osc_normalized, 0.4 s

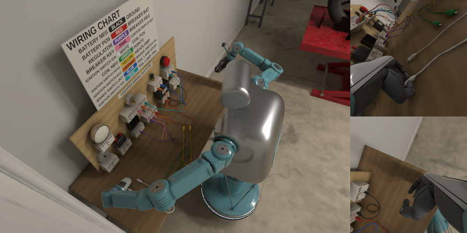R 393 -458 967, 44 80 -41, 9 -49 -87, 10, tips 17 29 107, 18 65 108, 7 43 74. L 499 507 801, 11 2 -99, -25 97 0, 1, tips 18 -35 106, 19 -57 108, 6 -45 63. Base. Camera 15 678 1927, 35 -52 -78, -87 -49 -6

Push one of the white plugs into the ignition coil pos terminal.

[0.000, 0.000, 0.000, 0.000, 0.000, 0.000, 0.79, 0.000, 0.000, 0.000, 0.000, 0.000, 0.000, 0.000, 0.000, 0.000, 0.000, 0.000, 0.000, 0.000, 0.000, 0.000, 0.82, -0.001, 0.041, 0.004, -0.007, -0.042, 0.001, 0.000, 0.003, 0.012, 0.000, 0.000, 0.000]
